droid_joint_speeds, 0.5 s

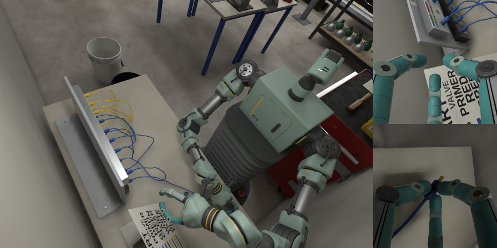R joints 47 2 -64 92 105 -85 39, 340 208 59, -36 69 -63, 62 68 39, 11, tips 0 -14 146, 10 6 144, -12 8 146. L joints 72 28 -41 87 111 -87 64, 631 52 327, 34 -76 -56, -88 -5 -47, 26, tips 0 21 147, 18 -11 147, -19 -10 147. Torso joints 361. Base. Camera 790 150 1018, -44 -35 -83, -81 55 20

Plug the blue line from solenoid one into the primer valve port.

[0.17, 0.26, 0.14, 0.28, 0.08, -0.01, 0.35, 1.00, 0.000, 0.000, 0.000, 0.000, 0.000, 0.000, 0.000, 0.000, 0.000, 0.00, 0.00, 0.00, 0.00, 0.00, 0.00, 0.00, 0.82, 0.000, 0.000, 0.000, 0.000, 0.000, 0.000, 0.000, 0.000, 0.000, 0.001, 0.000, 0.000, 0.000]
